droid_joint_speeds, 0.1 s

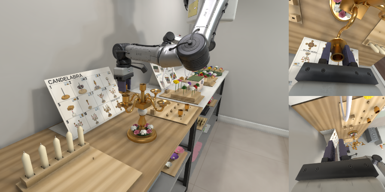R joints -38 23 12 140 52 -79 -49, 222 -255 300, 28 49 -82, -86 50 0, 15. L joints 21 38 -41 99 41 -93 14, 440 271 220, -2 2 -100, 40 92 1, 34. Torso joints 634. Base. Camera 333 1071 473, 1 -94 -34, -100 -2 2

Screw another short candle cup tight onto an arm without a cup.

[0.00, 0.00, 0.00, 0.00, 0.00, 0.00, 0.00, 0.84, 0.00, 0.00, 0.00, 0.00, 0.00, 0.00, 0.00, 0.67, 0.000, 0.000, 0.000, 0.00]
